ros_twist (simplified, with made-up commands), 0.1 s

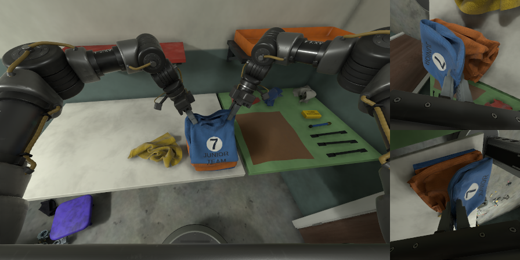R 563 -147 984, -29 40 -87, -96 -15 25, 7. L 538 2 987, -16 -46 -87, 96 14 -25, 7. Base. Head 0 49. Camera 129 -1 1391, 66 0 -75, 0 -100 0

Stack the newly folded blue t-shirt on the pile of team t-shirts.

right_twist: {linear: {x: 0.051, y: 0.010, z: -0.081}, angular: {x: 0.02, y: 0.15, z: 0.00}}
right_gripper: {position: 0.004}
left_twist: {linear: {x: 0.050, y: 0.009, z: -0.086}, angular: {x: 0.01, y: 0.18, z: -0.02}}
left_gripper: {position: 0.004}
cmd_vel: {linear: {x: 0.000, y: 0.000}, angular: {z: 0.00}}
head: {pan: 0.00, tilt: 0.00}
